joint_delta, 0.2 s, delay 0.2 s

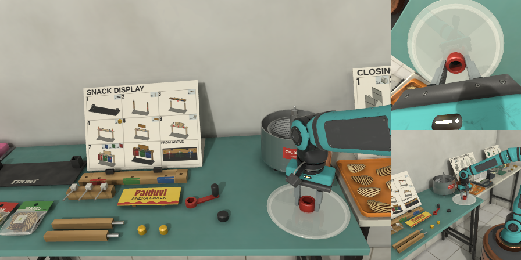R joints 5 -10 129 0 61 44, 504 -39 25, 0 0 -100, 75 66 0, 41. Camera -40 381 641, 85 -21 -48, -30 -95 -11

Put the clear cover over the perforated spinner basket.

R501474437500589499490
